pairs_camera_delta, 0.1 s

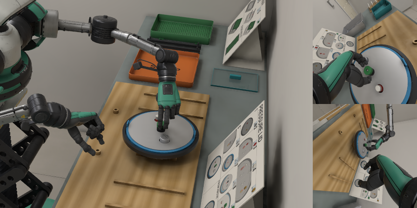R -173 120 1502, 55 80 24, 37 -49 79, 24, tips 15 20 124, 15 74 126, 6 43 74, -10 40 66, -21 40 59. L 19 58 1790, -5 84 55, -8 -55 83, 40, tips 15 -19 124, 24 -74 126, 6 -73 125, -10 -41 64, -22 -40 56. Base. Camera 1149, 6 -84 -55

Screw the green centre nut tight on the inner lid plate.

R: position x=+0 y=+0 z=+0 grip=+1 thumb thumb_x=+0 thumb_y=+0 thumb_z=+0 index index_x=+0 index_y=+0 index_z=+0 middle middle_x=+0 middle_y=+1 middle_z=+0 ring ring_x=+0 ring_y=+0 ring_z=-1 little little_x=+0 little_y=+0 little_z=-1 | L: position x=-3 y=-30 z=+0 rotation rx=+0.3 ry=+0.9 rz=-1.4 thumb thumb_x=+0 thumb_y=+0 thumb_z=+0 index index_x=+0 index_y=+0 index_z=+0 middle middle_x=+0 middle_y=-1 middle_z=+0 ring ring_x=+0 ring_y=+0 ring_z=+2 little little_x=+0 little_y=+0 little_z=+2 | base forward=+0 left=+0 turn_left=+0.0
